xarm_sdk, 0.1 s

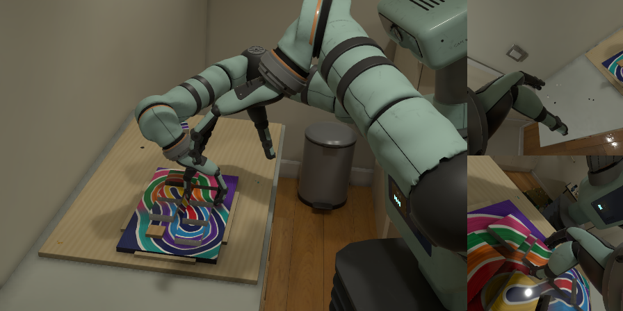R 442 -259 896, 0 0 -100, -96 28 0, 45, tips 13 10 105, 18 67 105, 4 68 105. L 448 120 1195, 0 0 -100, -100 0 0, 81, tips 13 10 103, 18 -89 104, 3 -90 105. Base. Camera 571 834 1565, -15 -88 -46, -99 14 6
right.set_servo_cartesian([442.4, -259.2, 896.0, 179.8, 0.1, -106.1])
right.set_gripper_position(471)
right.move_thumb(13.2, 10.3, 104.6)
right.move_index(18.3, 67.2, 105.5)
right.move_middle(3.7, 68.0, 105.2)
left.set_servo_cartesian([448.3, 119.5, 1195.5, 179.9, 0.0, -90.0])
left.set_gripper_position(850)
left.move_thumb(12.7, 10.3, 103.3)
left.move_index(17.8, -89.0, 104.3)
left.move_middle(3.4, -89.5, 105.2)
base.move(0.0, 0.0, 0.0)

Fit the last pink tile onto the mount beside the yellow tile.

right.set_servo_cartesian([442.7, -259.3, 895.3, 179.8, 0.1, -106.1])
right.set_gripper_position(510)
right.move_thumb(13.2, 7.6, 104.5)
right.move_index(18.4, 69.7, 105.4)
right.move_middle(3.7, 70.4, 105.1)
left.set_servo_cartesian([448.8, 119.3, 1195.7, 179.9, 0.0, -90.0])
base.move(0.1, 0.1, 0.0)
